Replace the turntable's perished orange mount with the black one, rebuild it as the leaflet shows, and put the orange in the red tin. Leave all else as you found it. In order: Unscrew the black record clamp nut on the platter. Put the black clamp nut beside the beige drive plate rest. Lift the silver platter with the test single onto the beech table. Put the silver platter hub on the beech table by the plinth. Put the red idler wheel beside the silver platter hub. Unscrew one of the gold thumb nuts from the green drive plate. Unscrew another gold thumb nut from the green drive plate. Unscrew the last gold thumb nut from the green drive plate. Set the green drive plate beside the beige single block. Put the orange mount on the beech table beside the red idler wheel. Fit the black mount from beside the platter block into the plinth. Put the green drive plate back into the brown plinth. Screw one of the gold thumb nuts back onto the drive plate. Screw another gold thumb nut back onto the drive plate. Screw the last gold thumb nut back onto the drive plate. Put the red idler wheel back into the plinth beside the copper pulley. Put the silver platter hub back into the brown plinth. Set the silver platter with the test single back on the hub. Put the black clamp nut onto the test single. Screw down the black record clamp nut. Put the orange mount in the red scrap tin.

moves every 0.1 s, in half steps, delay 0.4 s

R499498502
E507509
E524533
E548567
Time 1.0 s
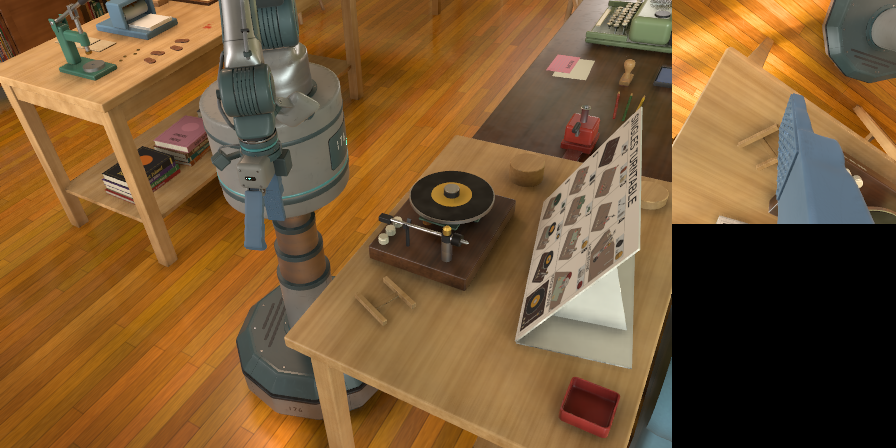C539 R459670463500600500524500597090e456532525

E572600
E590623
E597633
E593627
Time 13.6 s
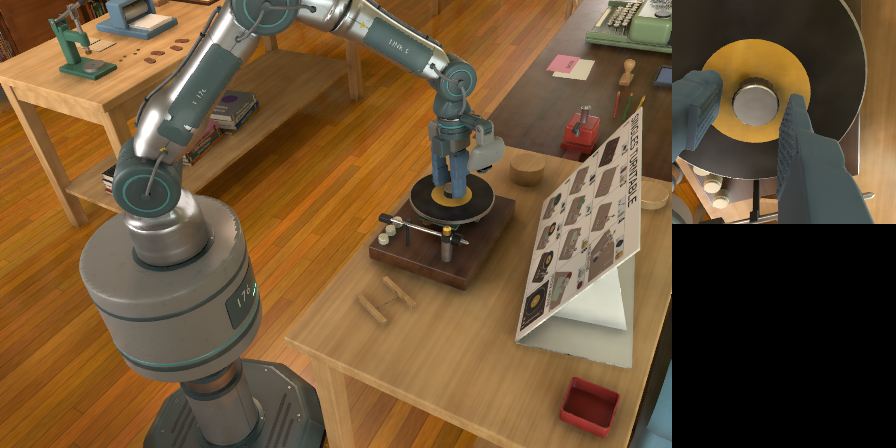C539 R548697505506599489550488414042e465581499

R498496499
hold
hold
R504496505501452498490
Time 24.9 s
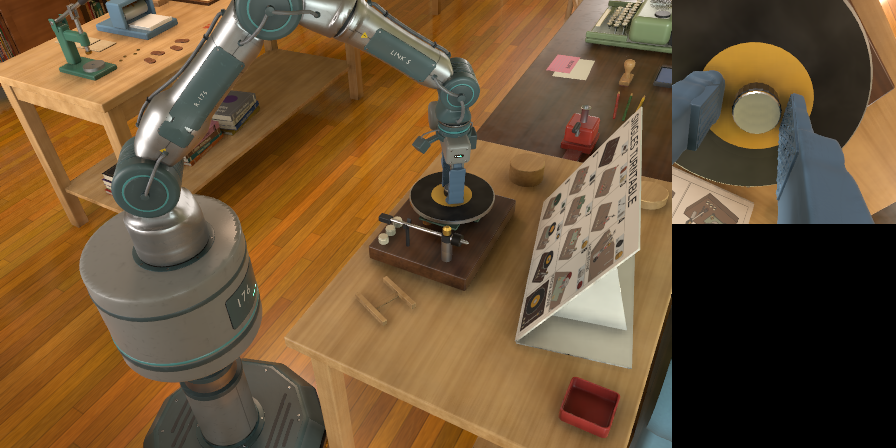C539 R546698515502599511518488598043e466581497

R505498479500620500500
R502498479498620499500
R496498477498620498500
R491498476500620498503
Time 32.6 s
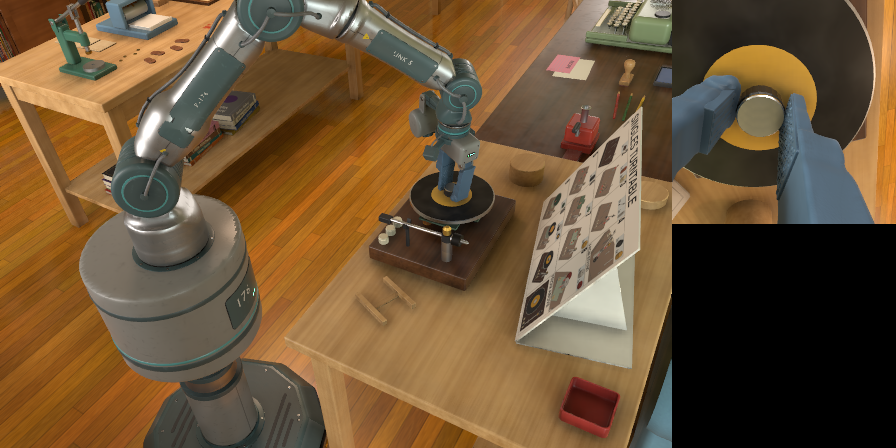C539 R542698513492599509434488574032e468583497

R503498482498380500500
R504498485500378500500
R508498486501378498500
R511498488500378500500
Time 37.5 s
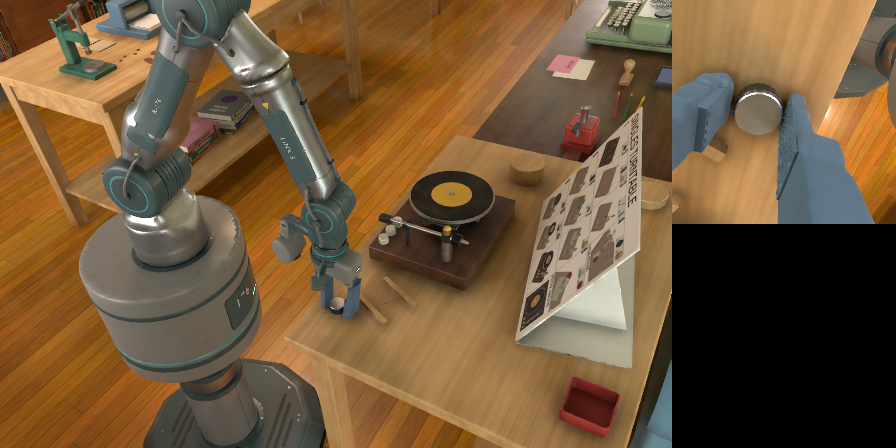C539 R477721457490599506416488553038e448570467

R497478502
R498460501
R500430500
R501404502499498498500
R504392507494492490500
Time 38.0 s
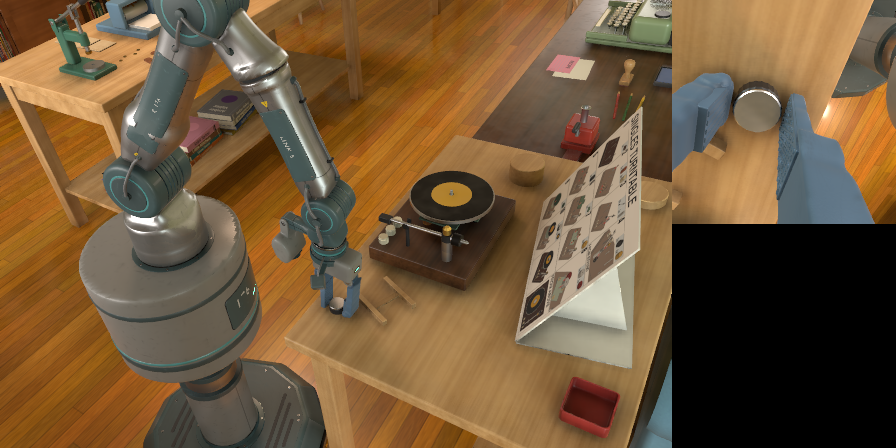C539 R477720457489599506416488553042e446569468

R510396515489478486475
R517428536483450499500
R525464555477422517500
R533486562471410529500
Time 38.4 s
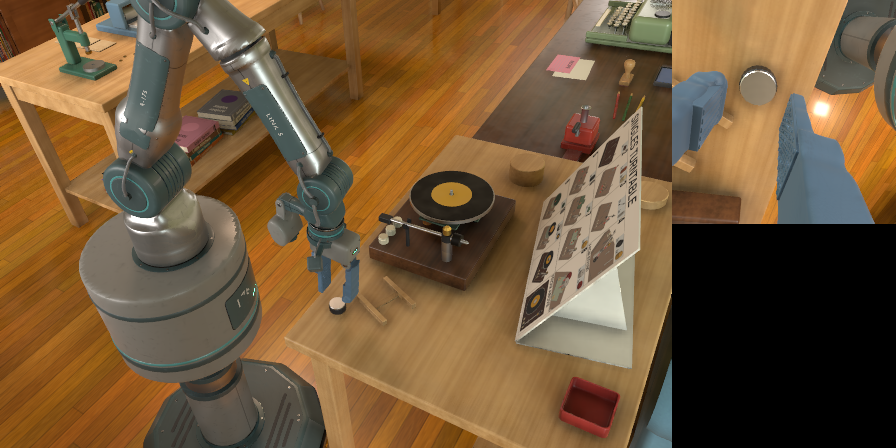C539 R477707457490599506416488553042e436563472

R534492564466408532500
R532492563461408531500
R533492562457408530500
R537492562454412528500
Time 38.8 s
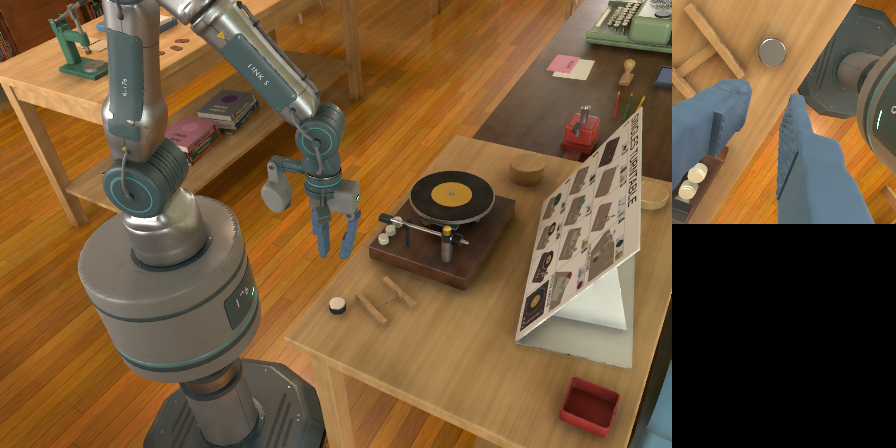C539 R481691464491599491403494522016e424557482

R539490563449416525500
R541490562446418523500
R543490563442420519500
R545492565441424515500
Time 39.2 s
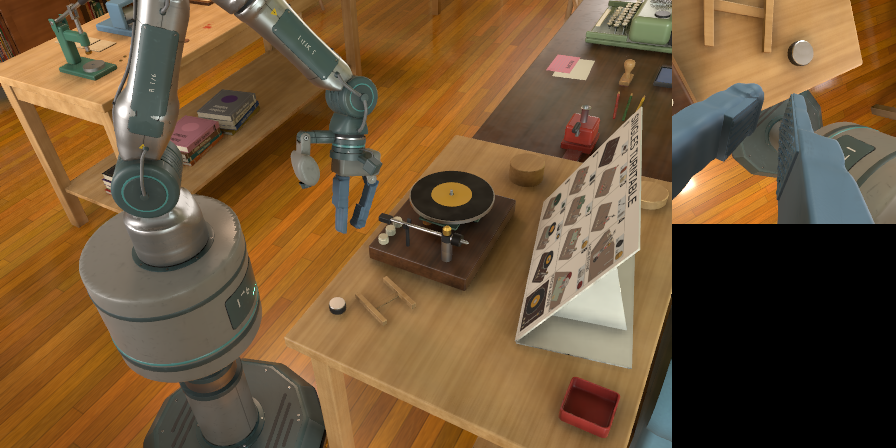C539 R489690477487588455414467461017e435562495

R544492568441426511500
R544492569442430510500
R544492569443432505500
R544492571445436501500
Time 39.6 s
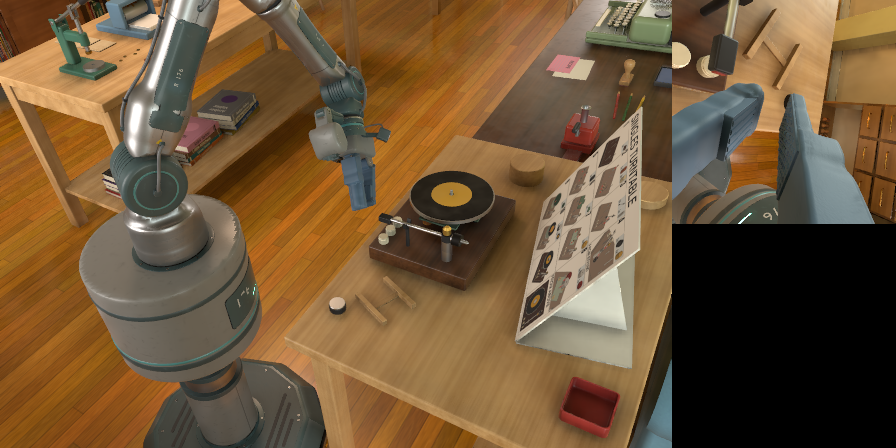C539 R499688493516558420461430441017e445572520

R544494572449438499500
R542496569453444497500
R538502562462452495500
R534524539473466497500
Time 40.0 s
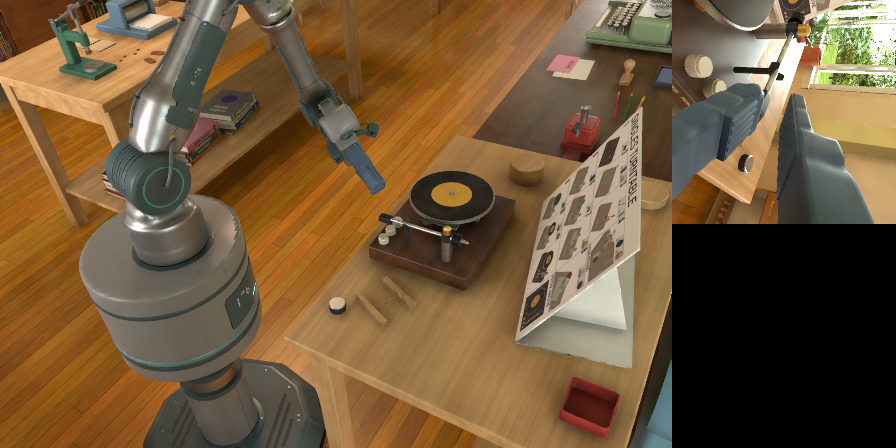C539 R508686507551528419489409461017e448581535

R532544514482482499500
R528554491489496502500
R519550486495502503500
R509530488
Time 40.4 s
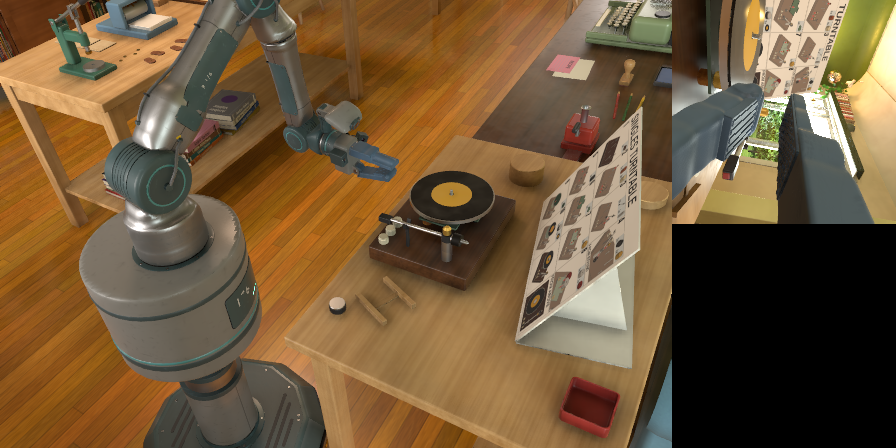C539 R518687524583501444497400494017e453595548

hold
hold
hold
hold
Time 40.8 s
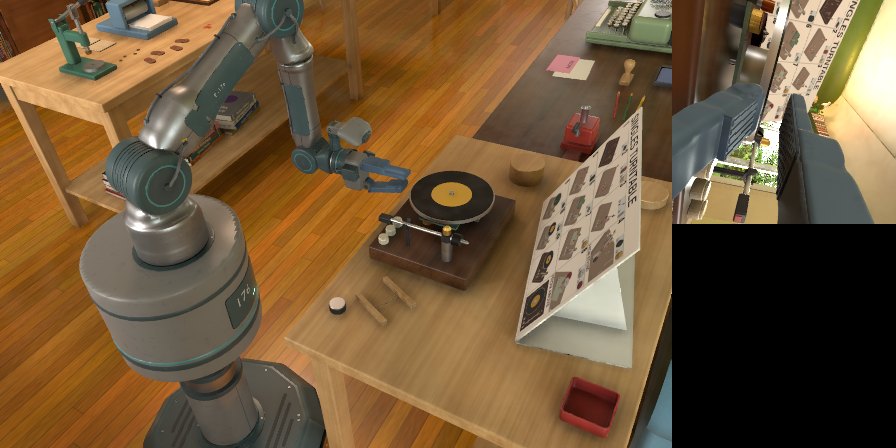C539 R524698524584498447498400502017e460606550

hold
hold
R498496497
hold
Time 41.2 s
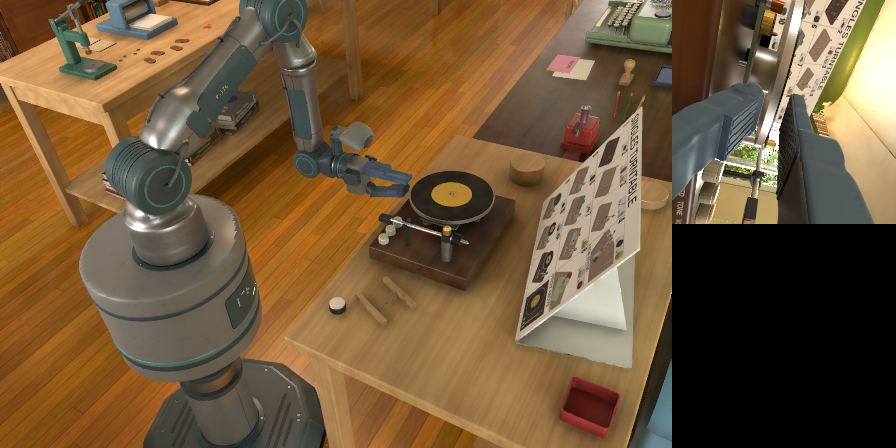C539 R524698523585498447498400501017e460606550

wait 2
R507498493
R516498488
R523498481
R527498478
R533498477
R533498477500500500497
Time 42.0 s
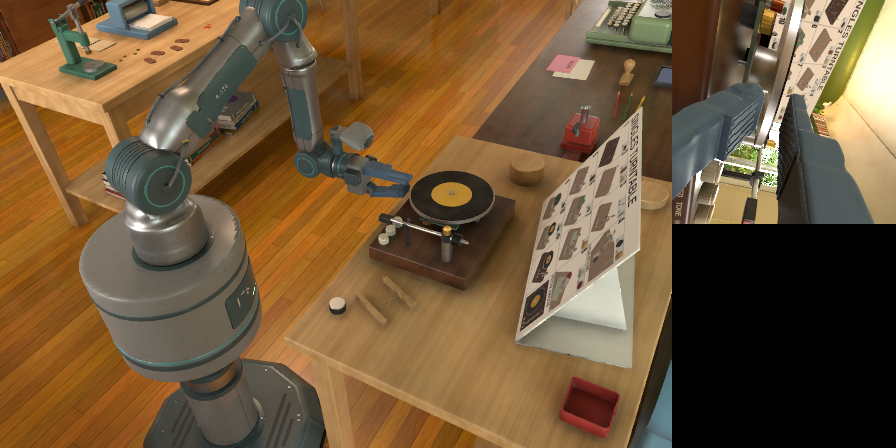C539 R525698523585498447498400501017e461606549

R521498484
R506498494500500500483
R497500499
hold
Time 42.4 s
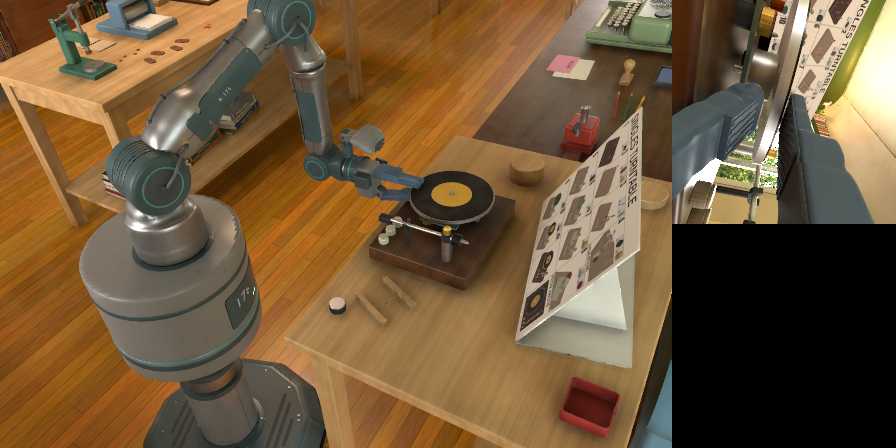C539 R531698519584498446498400501017e465606545

hold
hold
hold
hold
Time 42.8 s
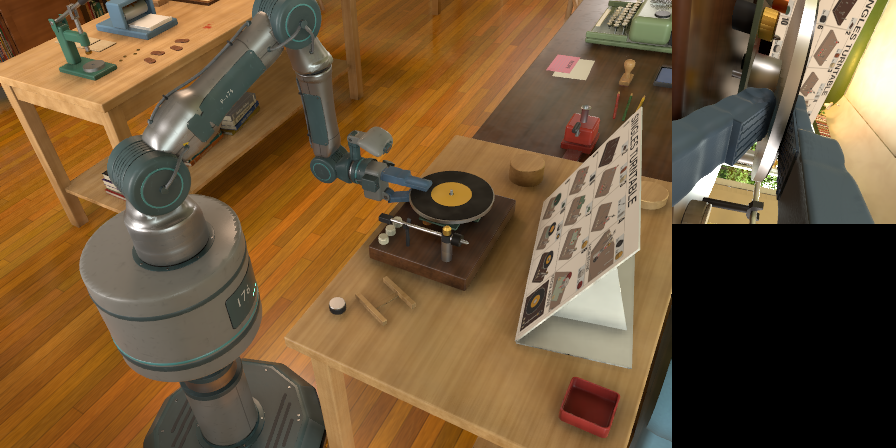C539 R534699517584498446499400501008e467606543

R497472499
R498450504
R501440521
R504452543
R507474569
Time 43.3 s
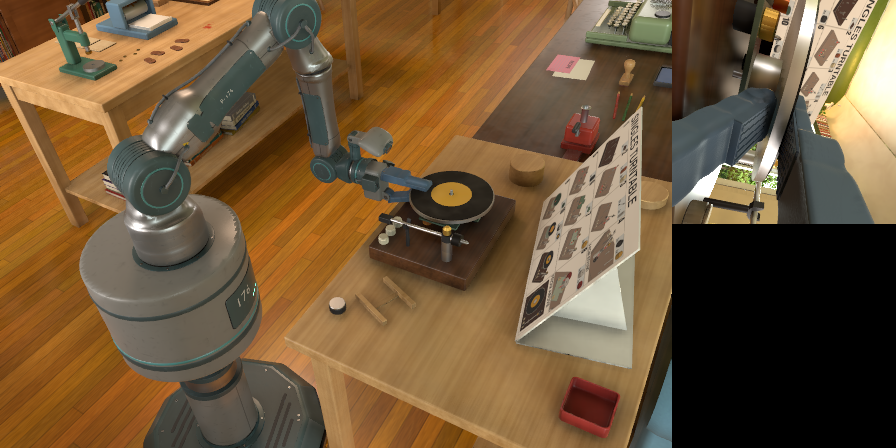C539 R534698517584499446500400501008e466605542

R509492584
R510508589
R509518587
R508526586
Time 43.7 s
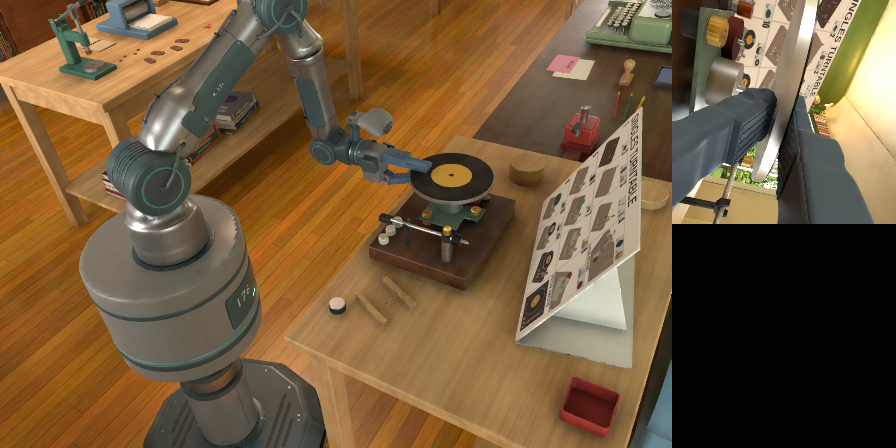C539 R535689526584500446500400501008e460598543

R508530586
R508534583
R510536582
R509538580
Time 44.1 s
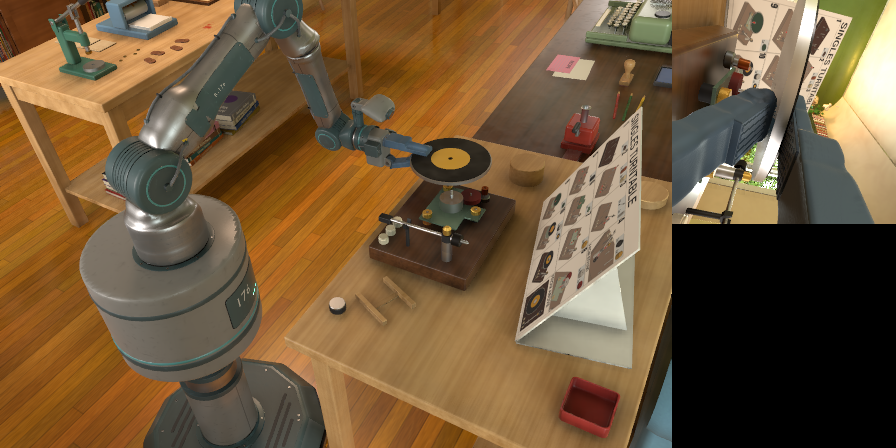C539 R537693542584499445500400501008e458604551

R508538578
R505538563
R502536544
R502530525
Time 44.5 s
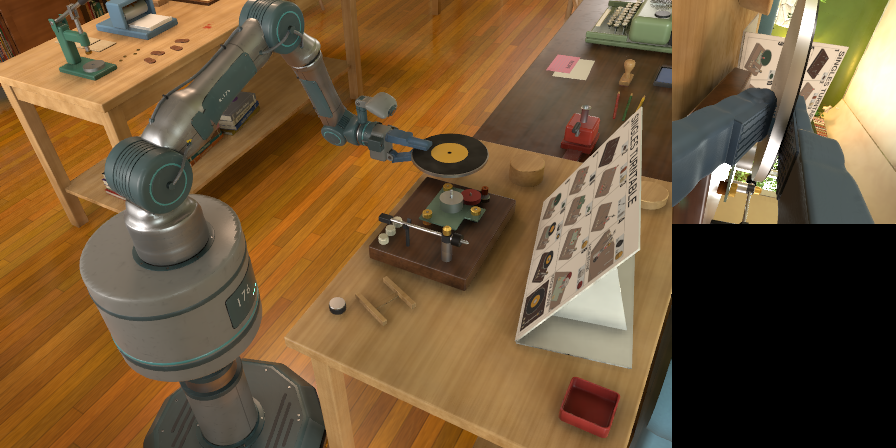C539 R540701561584499445500400501008e457616560

R500526514
R499524506
R497524502
R497524499
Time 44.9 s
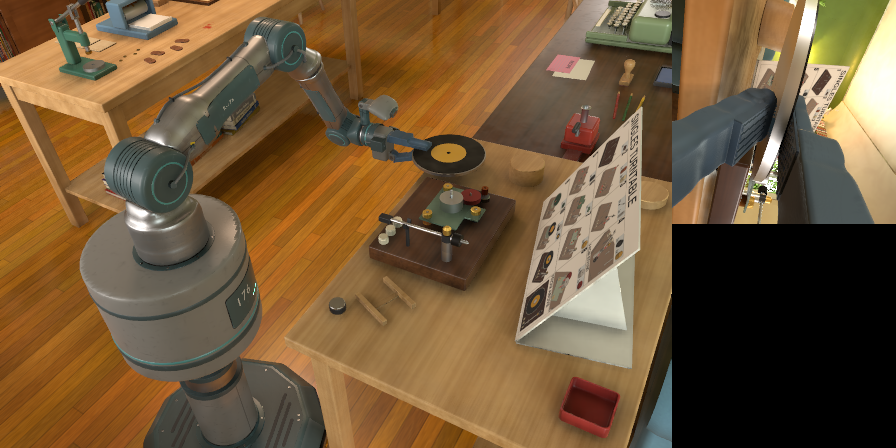C539 R541710573584499446499400501008e456629567

R497522499
R499512498
R499500498501500497515
R499494498499500498510
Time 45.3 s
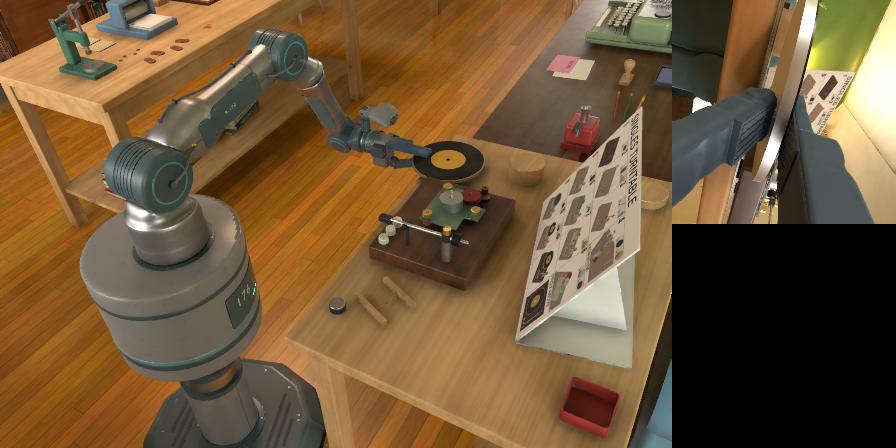C539 R541717575584499446500400501008e456636568

hold
hold
hold
hold
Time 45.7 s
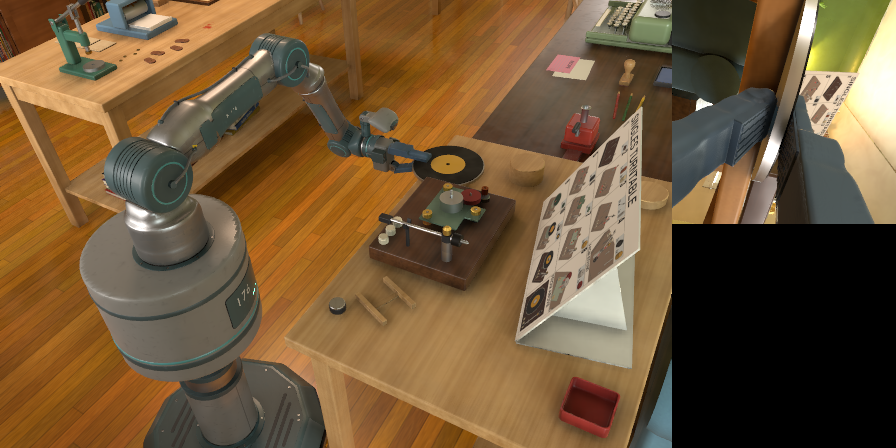C539 R541719575584499446499400500008e456640569

hold
hold
R497494499
R494492502
R480494510
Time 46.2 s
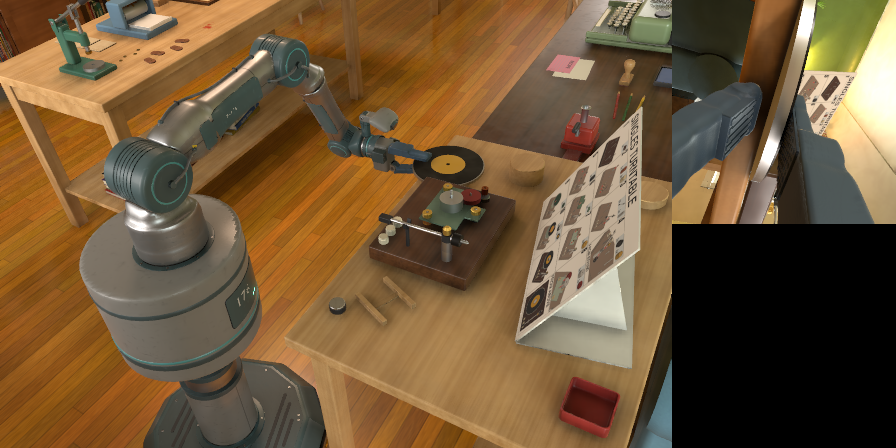C539 R541719575584498446498400501018e456640569

R464496521
R448496531
R443488534
R455452526503498498500
R473414513508500497500
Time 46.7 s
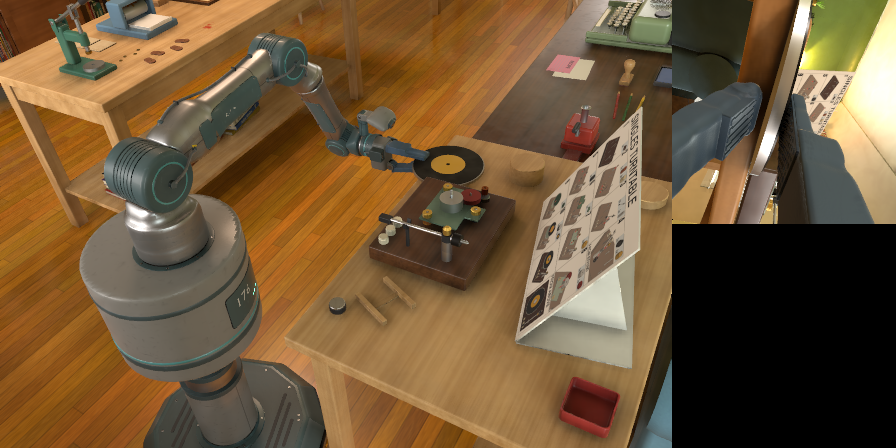C539 R538719577584498446499400501018e454639571

R489404486529510494500
R498422463553524491500
R506448443571536487500
R510468433578546484500
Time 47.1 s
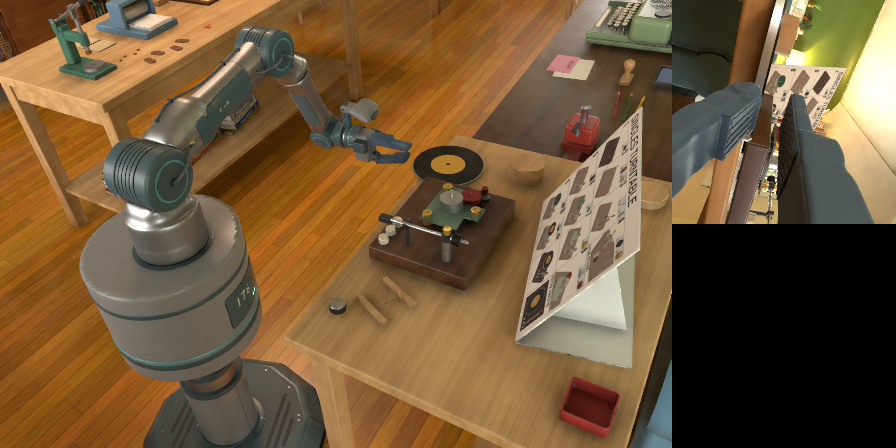C539 R529710583585498447497400499018e447631573

R512476430582554480500
R512478431582558476500
R512478432580562474500
R511478433577566474500
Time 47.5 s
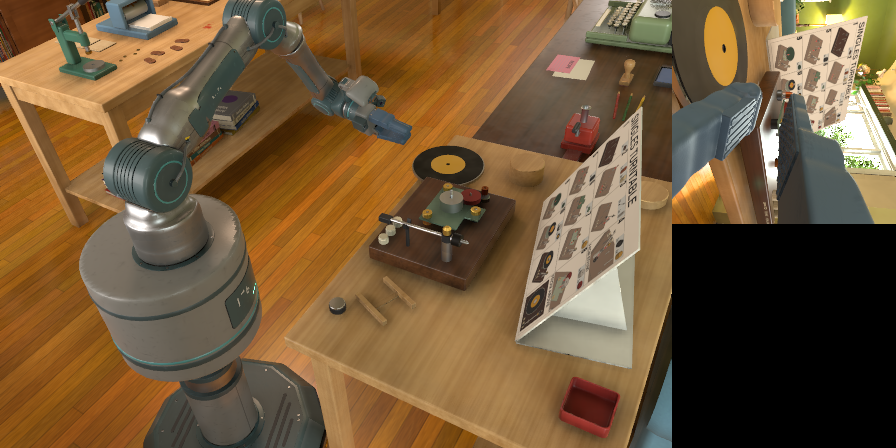C539 R529698574574516435486409462018e447616567

R509480435573570472500
R510484434571574471540
R511488436566578471540
R513490439563582472540
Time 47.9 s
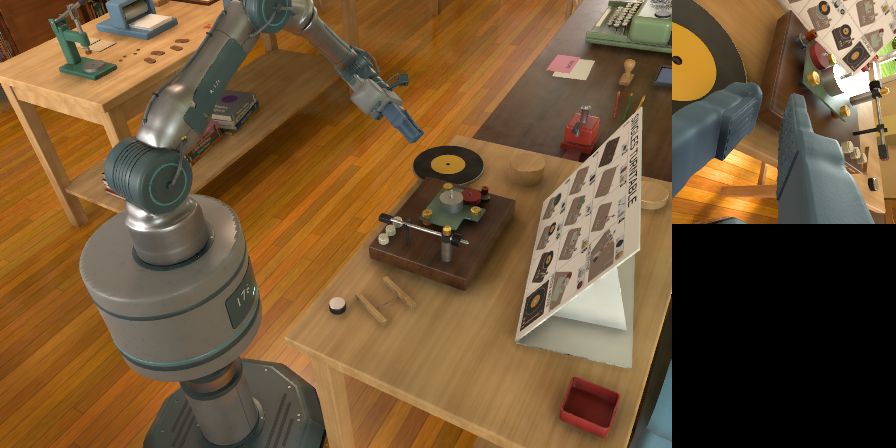C539 R532694560549548427448449431018e452603555

R513494441559586472538
R514498439556590474500
R512500441551592476500
R514500441549594478500
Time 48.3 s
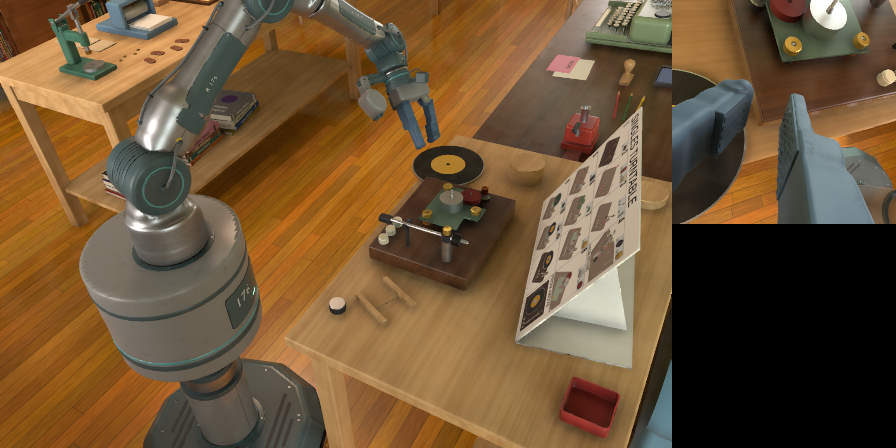C539 R535692546524575438409496459034e457591539

R514500443547598481500
R515500442545600483500
R517500441541600485500
R517502444536596488500
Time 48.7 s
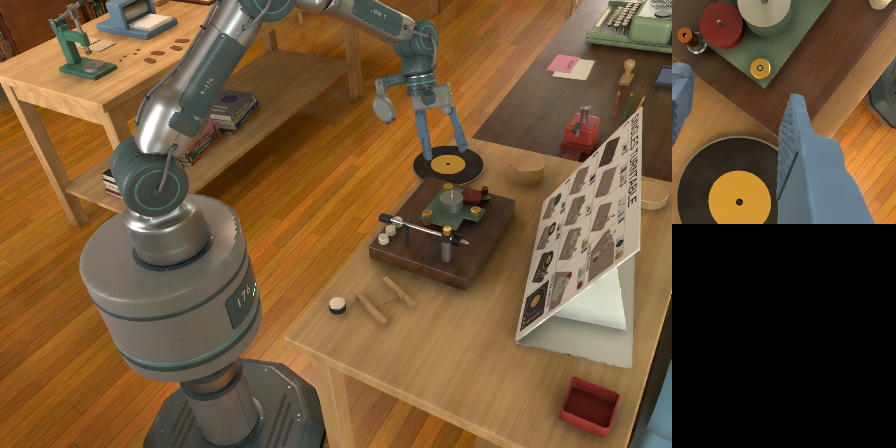C539 R539692532505594466409519537062e461583519

R512520460525570495500
R504536476512538503500
R500528492503514503500
R499508496
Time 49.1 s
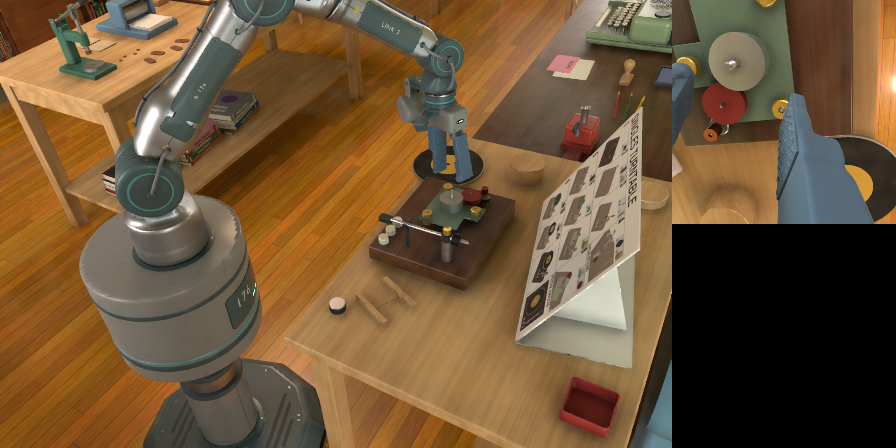C539 R543693520502600495462506592062e462579504

hold
hold
R498498500500500500500 E498500
E485496
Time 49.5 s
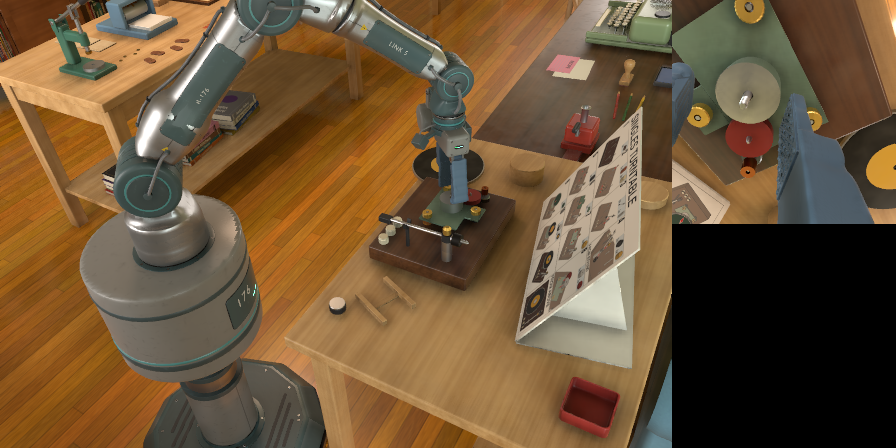C539 R544699517500600500479500598062e466582502

E461489
E429480
E397471
E371463
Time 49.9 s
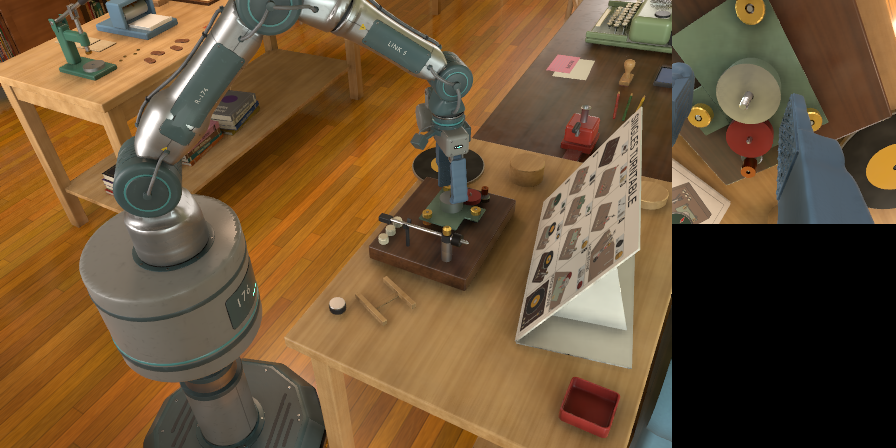C539 R544699517500600500478500598062e465582502

E352457
E343455
E344455
E356459
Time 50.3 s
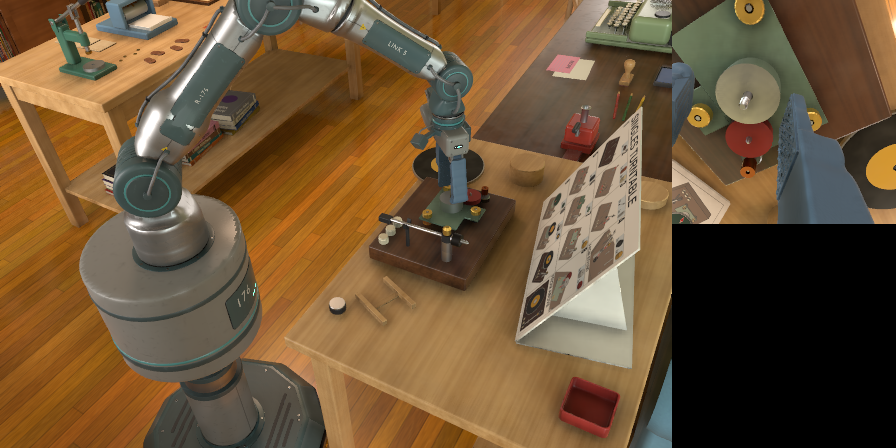C539 R544699517500600500478500598062e465582502

E376465
E405473
E439482
hold
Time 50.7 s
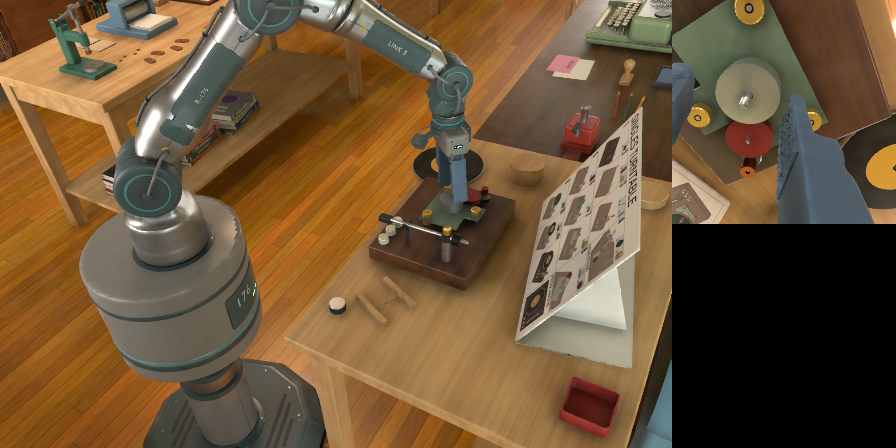C539 R544699517500600500478500598062e465582502

hold
hold
hold
hold
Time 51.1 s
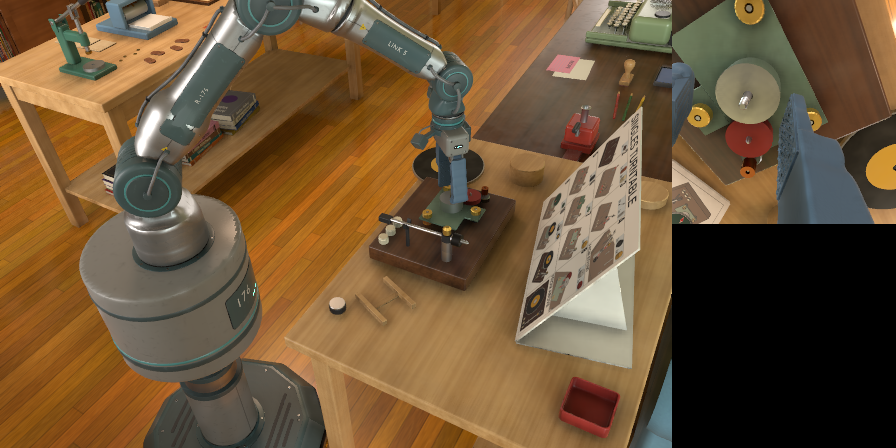C539 R544699517500600500478500598062e465582502

hold
R498504500
R498514500
R498520500
R499520498
R497518497
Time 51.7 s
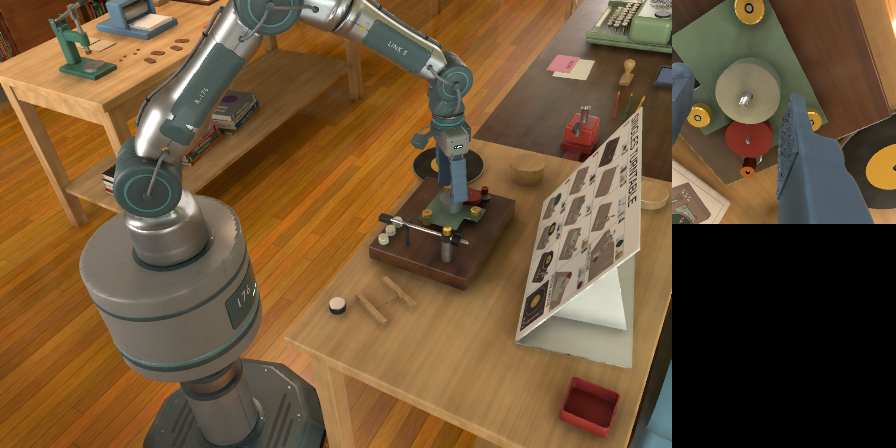C539 R544699517500600500478500598062e466582502

R497516497500500500495
R497512497
R499506496500500498492
R499502496
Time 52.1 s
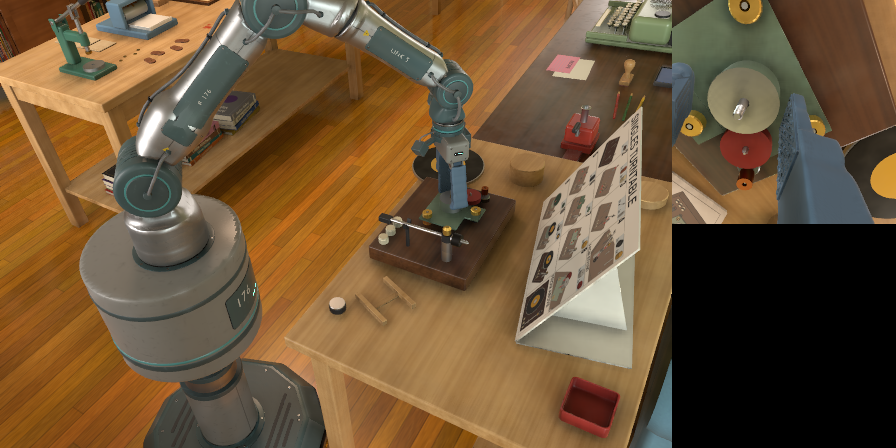C539 R544704517500600500478500598062e468584502

R497500495500500500488
R497500495
R497500497
hold
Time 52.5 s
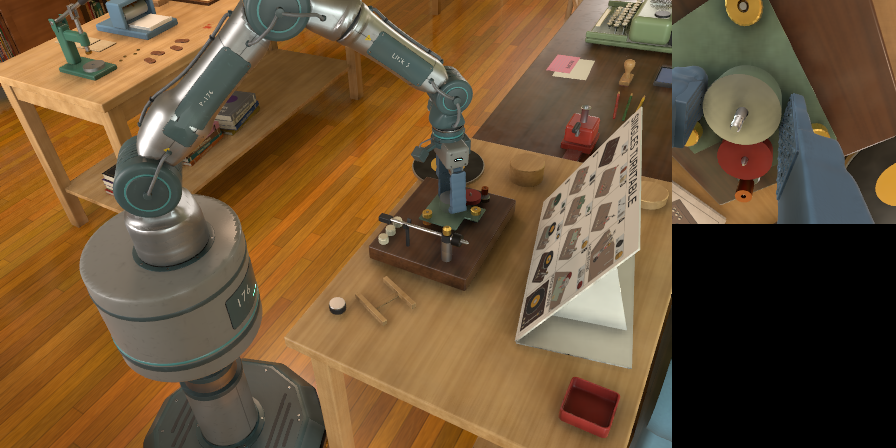C539 R544706517501600500478500598054e468585502

hold
R499478498502500500490
R499454498
R497438497
R495434495
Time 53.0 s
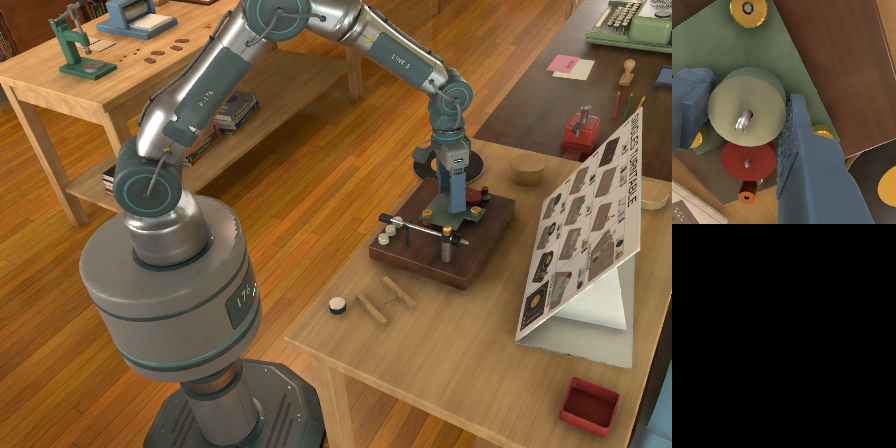C539 R544706516500600499478501598049e469585502

R493434472500490500500
R489434443500480500500
R483440416500472500500
R477450401498468499500
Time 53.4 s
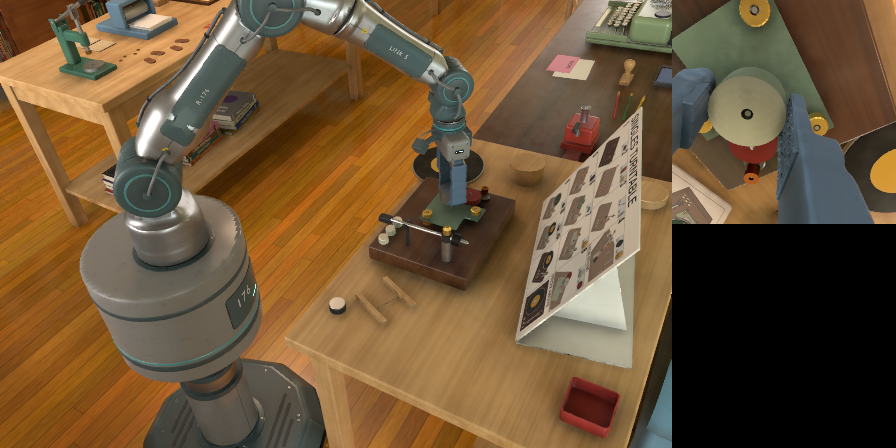C539 R544699516500600500478500598049e465582501

R476458393497464501500
R478460391497464501500
R480466391499462502500
R480480390499464502500
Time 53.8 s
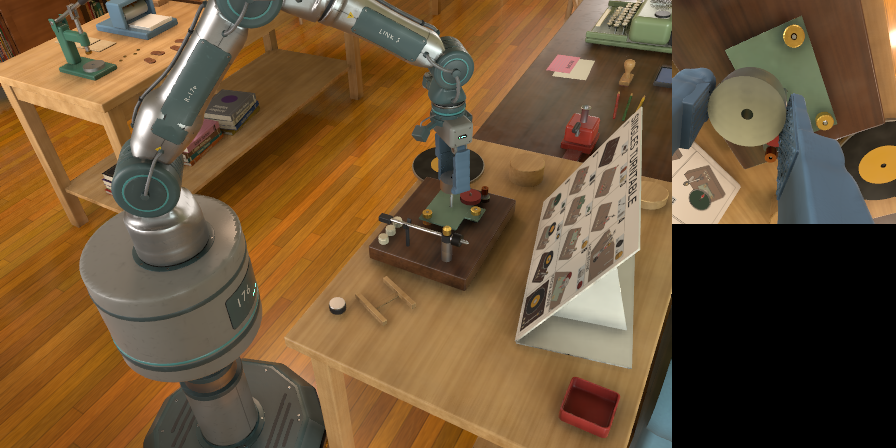C539 R542686505501600501466499594049e459575495

R480522401497468501500
R482562415497472500500
R484590433497476500500
R488598444499480499500
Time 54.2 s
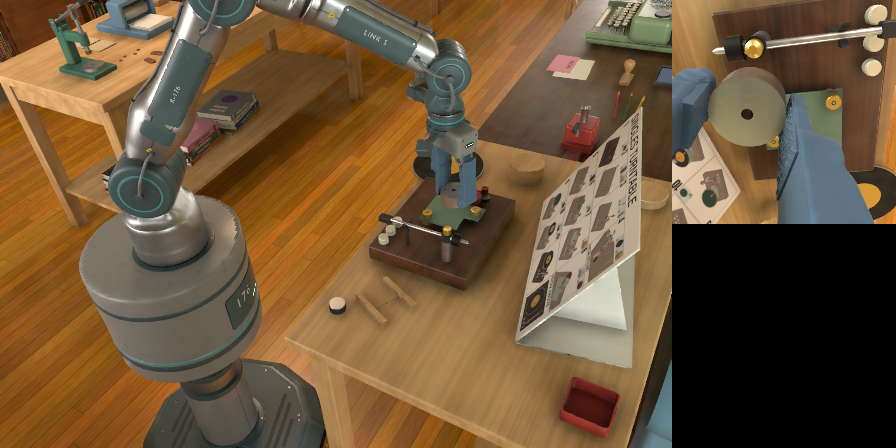C539 R538678483501600501441500581049e452570486

R489600447499482499500
R490598448499484498500
R491588456500486500500
R492574466498488501500
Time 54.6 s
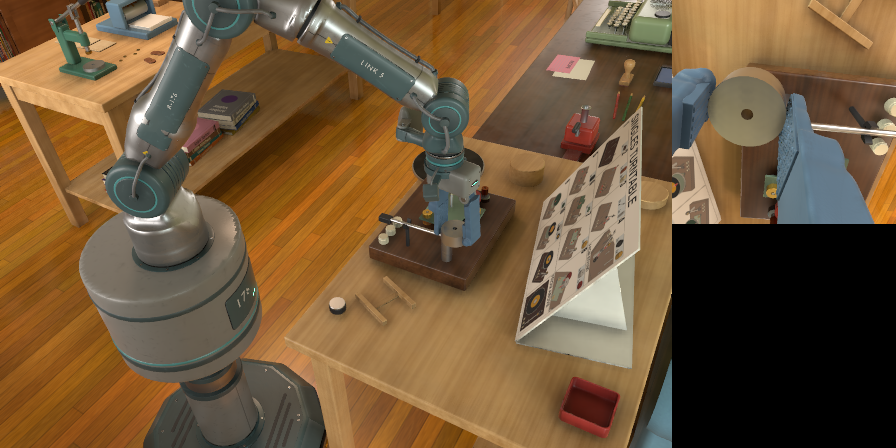C539 R534689464500600501425500566049e455573478

R496558481
R497544492499498498500
R497524500
R498508501499500498515
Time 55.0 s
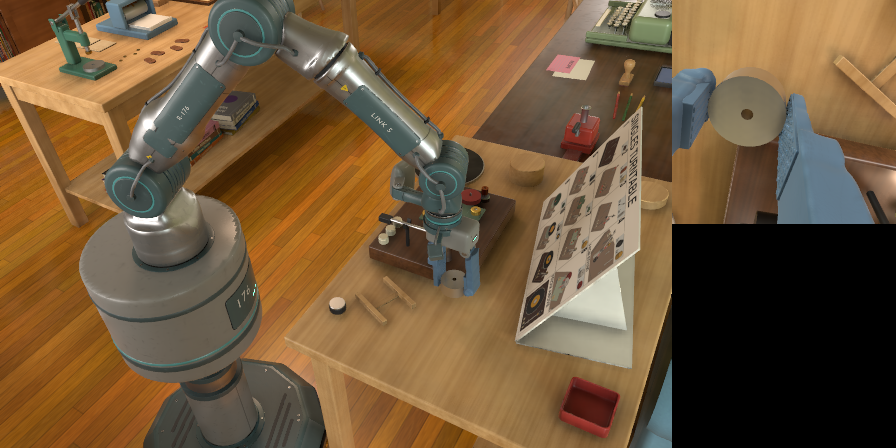C539 R533710453500600501417499556049e464581470

R498500504500500500505
hold
R497498502
hold
